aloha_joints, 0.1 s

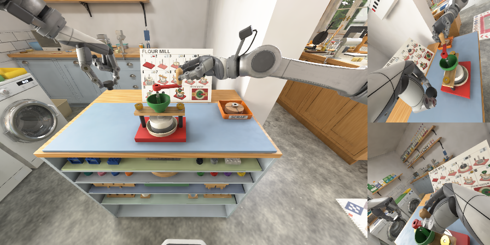R joints 86 68 -68 109 -62 19 -117, 555 17 248, -22 92 -32, 97 23 0, 16, tips 15 31 134, 27 63 136, 6 64 135, -12 46 60. L joints 136 91 -106 122 122 -57 9, 527 252 233, 0 -1 -100, -71 71 0, 15, tips 15 -27 134, 17 -69 135, 7 -49 68, -11 -46 60. Torso joints 553. Camera 140 2 382, 77 1 -63, 2 -100 0
[2.378, 1.587, -1.849, 2.122, 2.132, -0.996, 0.152, 0.15, 0.015, -0.027, 0.134, 0.017, -0.069, 0.135, 0.007, -0.049, 0.068, -0.011, -0.046, 0.060, 1.498, 1.189, -1.193, 1.904, -1.080, 0.332, -2.050, 0.16, 0.015, 0.031, 0.134, 0.027, 0.063, 0.136, 0.006, 0.064, 0.135, -0.012, 0.046, 0.060, 0.553]

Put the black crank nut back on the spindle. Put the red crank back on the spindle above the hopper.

[2.378, 1.588, -1.849, 2.122, 2.132, -0.996, 0.152, 0.01, 0.014, -0.044, 0.129, 0.019, -0.053, 0.130, 0.007, -0.048, 0.068, -0.011, -0.046, 0.060, 1.494, 1.189, -1.197, 1.910, -1.088, 0.323, -2.046, 0.02, 0.016, 0.057, 0.125, 0.023, 0.049, 0.130, 0.006, 0.054, 0.131, -0.011, 0.046, 0.060, 0.553]
